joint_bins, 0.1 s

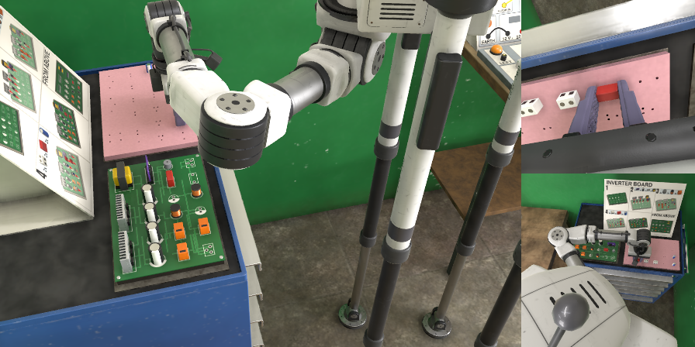R joints -66 99 85 134 -100 -87 -87, 583 -9 989, 0 0 -100, -32 95 0, 25. Torso joints 685. Base. Camera 308 914 1732, 8 -71 -70, -100 -10 -2

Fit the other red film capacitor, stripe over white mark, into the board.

127 129 126 128 126 127 128 0 128 128 128 128
